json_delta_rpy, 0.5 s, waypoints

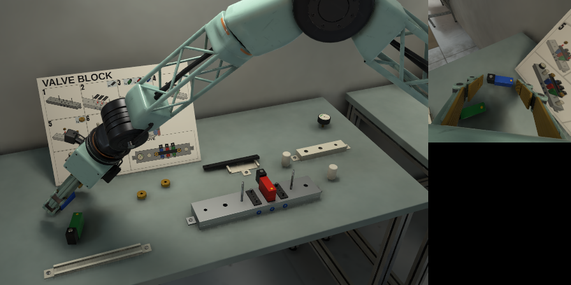R 989 -587 53, 46 -42 -79, -68 -74 0, 100. Camera 928 338 823, -28 -76 -58, -94 34 1

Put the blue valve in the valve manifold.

{"arm": {"position": {"x": -0.2, "y": 0.1, "z": -15.9}, "rotation": {"roll": -0.2, "pitch": -0.1, "yaw": -0.1}}}
